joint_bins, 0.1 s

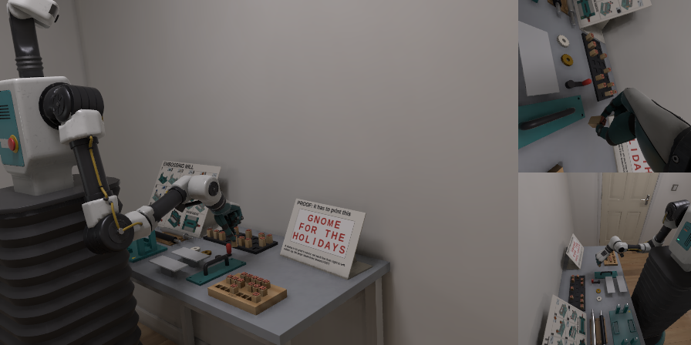R joints -10 16 115 17 -64 -33, 408 -294 112, 18 -29 -94, 84 54 -1, 5, tips 15 32 124, 16 60 125, 7 45 63, -10 43 55, -22 42 51. Torso joints 461. Base. Camera -597 -1271 595, 75 63 -20, 63 -77 -8

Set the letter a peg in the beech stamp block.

112 137 134 114 137 157 0 128 128 128 128 128 128 128 128 128 128 128 128 128 128 128 128 128 128 128
